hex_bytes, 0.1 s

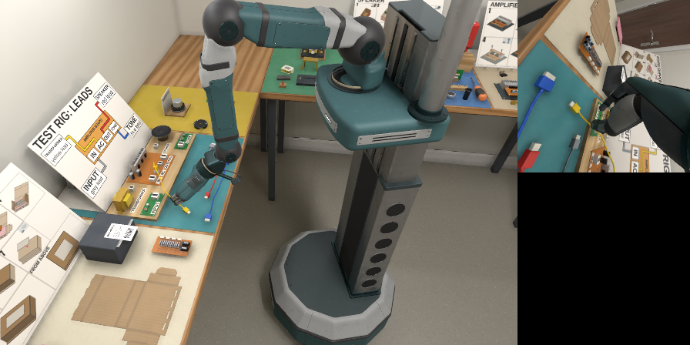R -259 845 777, -49 79 37, -61 0 -80, 12, tips 15 28 125, 15 66 126, 6 44 74. Base. Camera 1711, -1 69 72, 100 2 0

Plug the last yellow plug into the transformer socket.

8888068537FA7FE7F2E0B800800800800800800800800800800800800
